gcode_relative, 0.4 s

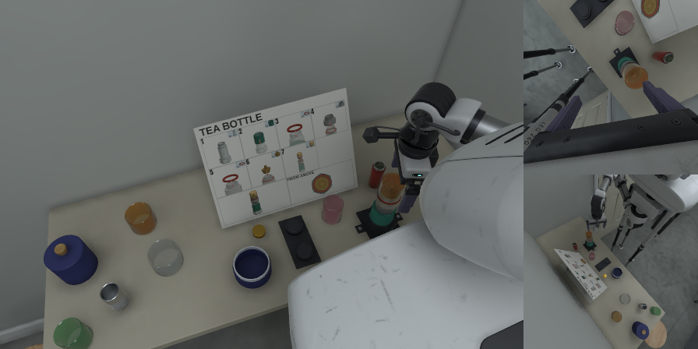R 469 -168 265, 0 0 -100, 90 -44 0, 110. Base. Camera 108 250 951, 59 -18 -79, -36 -93 -6

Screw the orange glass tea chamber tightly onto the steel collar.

M2
